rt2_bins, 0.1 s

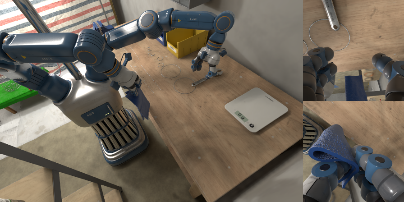R 436 233 235, 3 33 -94, 82 53 21, 0, tips 0 -11 117, 18 6 118, -15 8 120. L 440 572 135, 3 -34 -94, 100 -6 5, 56, tips 0 40 116, 15 -38 117, -15 -38 117. Camera 825 170 642, -58 18 -80, 47 87 -14

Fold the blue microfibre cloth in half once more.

0 129 127 127 127 133 114 255 128 128 128 128 128 128 128 128 128 128 128 128 128 128 128 131 128 128 128 128 128 128 128 128 128
